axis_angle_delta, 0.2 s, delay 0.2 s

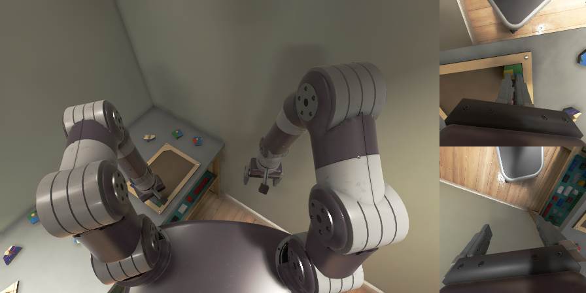R 328 -123 922, 0 0 -100, 0 100 0, 94. L 289 279 794, 0 0 -100, -65 76 0, 11. Base. Camera 13 5 1599, 56 3 -83, 6 -100 0

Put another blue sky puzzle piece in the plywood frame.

right position: 0.0 0.0 0.0; rotation: 0.38 -0.92 0.00 0.1
left position: -0.2 0.0 -0.4; gripper: 0.0
base: 0.0 0.0 0.0
